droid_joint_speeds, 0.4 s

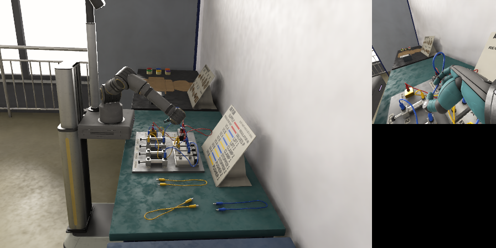R joints 66 52 37 82 20 92 -63, 382 -122 190, -58 57 -59, 70 71 0, 13, tips 14 21 90, 14 58 92, 6 36 62. Torso joints 593. Base. Camera 345 -1685 832, 8 92 -39, 100 -6 6

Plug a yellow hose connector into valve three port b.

[-0.02, 0.00, 0.00, -0.01, -0.01, 0.01, 0.01, 0.84, 0.000, 0.000, 0.000, 0.000, 0.000, 0.000, 0.000, 0.000, 0.000, 0.000, 0.000, 0.000, 0.000]
